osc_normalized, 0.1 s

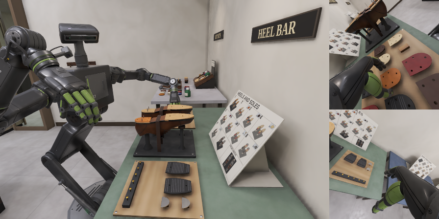R 399 -450 1123, 0 0 -100, 100 0 0, 96, tips 15 -12 123, 21 106 124, 4 106 125, -13 107 122, -28 104 102. L 416 398 844, 1 -2 -100, -30 95 -2, 66, tips 15 -6 124, 24 -87 126, 6 -87 125, -10 -40 65, -21 -39 59. Base. Camera 771 -802 1285, -31 89 -32, 95 32 -4

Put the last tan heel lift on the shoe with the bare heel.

[0.000, 0.000, 0.000, 0.000, 0.000, 0.000, -1.00, 0.000, 0.000, 0.000, 0.000, 0.000, 0.000, 0.000, 0.000, 0.000, 0.000, 0.000, 0.000, 0.000, 0.000, 0.000, -0.004, -0.003, -0.018, 0.000, 0.000, 0.000, -0.37, 0.000, 0.000, 0.000, 0.000, 0.000, 0.000, 0.000, 0.000, 0.000, 0.000, 0.000, 0.000, 0.000, 0.000, 0.000, 0.000, 0.000, 0.000]
